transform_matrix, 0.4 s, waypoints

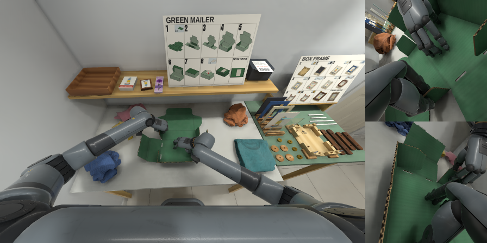R 427 -4 16, 2 2 -100, 49 87 3, 96, tips 17 -13 122, 29 104 124, 6 106 124, -18 108 121. L 543 138 51, 24 14 -96, -1 99 14, 1, tips 17 -37 124, 24 -55 126, 6 -54 125, -13 -53 121. Base. Head 0 53. Camera 122 -1 715, 60 0 -80, 0 -100 0
right matrix: -0.873 0.487 0.025 0.427 0.487 0.873 0.021 -0.004 -0.011 0.031 -0.999 0.016; gripper: 0.096; thumb: 0.017 -0.013 0.122; index: 0.029 0.104 0.124; middle: 0.006 0.106 0.124; ring: -0.018 0.108 0.121
left matrix: -0.970 -0.011 0.242 0.543 0.024 0.990 0.140 0.138 -0.242 0.141 -0.960 0.051; gripper: 0.001; thumb: 0.017 -0.037 0.124; index: 0.024 -0.055 0.126; middle: 0.006 -0.054 0.125; ring: -0.013 -0.053 0.121
base: 0.000 0.000 0.000
head: 0.000 0.926

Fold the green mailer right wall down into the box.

right matrix: -0.875 0.485 -0.001 0.425 0.485 0.875 0.001 -0.007 0.001 0.000 -1.000 0.005; thumb: 0.017 -0.012 0.123; index: 0.029 0.106 0.124; middle: 0.006 0.107 0.125; ring: -0.018 0.108 0.120
left matrix: -0.953 -0.013 0.302 0.532 0.047 0.980 0.191 0.136 -0.299 0.196 -0.934 0.057; gripper: 0.000; thumb: 0.022 -0.072 0.106; index: 0.022 -0.033 0.115; middle: 0.006 -0.044 0.120; ring: -0.012 -0.047 0.120
base: 0.000 0.000 -0.001
